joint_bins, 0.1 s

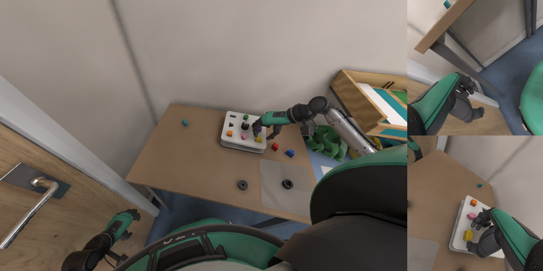R joints -17 51 24 112 80 -73 -44, 384 -378 901, 1 0 -100, 70 71 1, 35, tips 15 22 124, 24 71 125, 6 72 125, -10 42 60, -22 41 54. L joints -36 32 -7 108 34 -27 -20, 245 238 644, 0 1 -100, -88 47 1, 40, tips 15 -19 125, 21 -74 125, 4 -74 125, -12 -75 122, -27 -77 109. Torso joints 302. Base. Camera 105 -22 1352, 60 -19 -78, -28 -96 2

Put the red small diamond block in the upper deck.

121 121 135 137 112 133 154 93 128 128 128 128 129 128 129 128 128 128 127 130 128 129 129 128 128 128 128 128 128 128 107 128 128 128 128 128 128 128 128 128 128 128 128 128 128 128 128 128 128 128
